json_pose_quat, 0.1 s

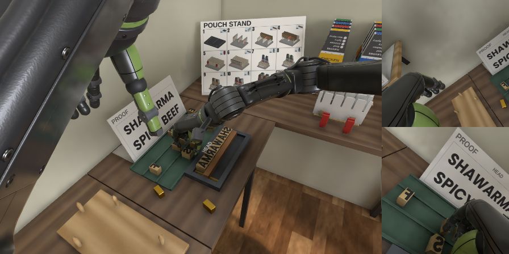R 523 -119 44, 8 0 -100, 100 0 8, 25, tips 15 19 124, 15 74 126, 6 44 74, -10 40 66, -21 39 59. L 448 116 352, 0 0 -100, -100 0 0, 96, tips 15 12 123, 21 -106 124, 4 -106 125, -13 -107 122, -28 -104 102. Base. Camera 240 256 514, 44 -63 -64, -85 -52 -7
{"right": {"position": [0.523, -0.119, 0.044], "rotation": [0.028, 0.708, 0.706, 0.026], "gripper": 0.025, "thumb": [0.015, 0.019, 0.124], "index": [0.015, 0.074, 0.126], "middle": [0.006, 0.044, 0.074], "ring": [-0.010, 0.040, 0.066], "little": [-0.021, 0.039, 0.059]}, "left": {"position": [0.448, 0.116, 0.352], "rotation": [0.000, 0.707, -0.707, -0.001], "gripper": 0.096, "thumb": [0.015, 0.012, 0.123], "index": [0.021, -0.106, 0.124], "middle": [0.004, -0.106, 0.125], "ring": [-0.013, -0.107, 0.122], "little": [-0.028, -0.104, 0.102]}, "base": [0.000, 0.000, 0.000]}

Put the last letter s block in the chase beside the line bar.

{"right": {"position": [0.523, -0.120, 0.035], "gripper": 0.019, "thumb": [0.015, 0.026, 0.124], "index": [0.016, 0.068, 0.125], "middle": [0.006, 0.043, 0.074], "little": [-0.022, 0.039, 0.059]}}
